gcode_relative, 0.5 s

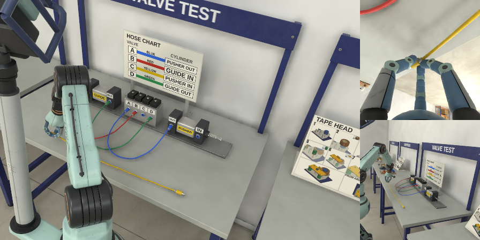R 328 520 56, -6 29 -96, -96 -27 -2, 7, tips 0 -16 149, 3 7 144, -9 7 147. Base. Camera -432 -418 1032, 74 31 -60, 46 -88 11

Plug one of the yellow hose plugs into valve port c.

G91 G1 X14.5 Y-61.2 Z6.3 A0.0 B0.0 C0.0 S0.0
